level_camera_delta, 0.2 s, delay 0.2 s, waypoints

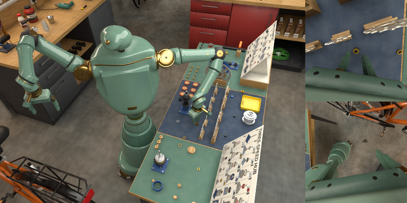R -613 874 790, 0 100 0, -99 0 -13, 110. L 195 1259 973, -1 100 0, -79 -1 -61, 34. Base. Camera 2143, -6 73 68, 100 8 0

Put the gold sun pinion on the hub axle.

R500501499500500500500 L502508500500500500500 B500500499
